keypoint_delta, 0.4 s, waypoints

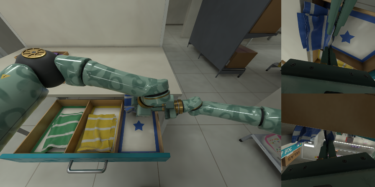R 44 394 282, -98 18 7, 0 38 -93, 4. L -18 378 273, -30 88 36, 0 38 -93, 3. Base. Head 0 46. Camera 1190, 0 72 70, 100 0 0

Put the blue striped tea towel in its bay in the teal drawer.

R502525466499505491499499498 L500521472500504489500509481 B500500500
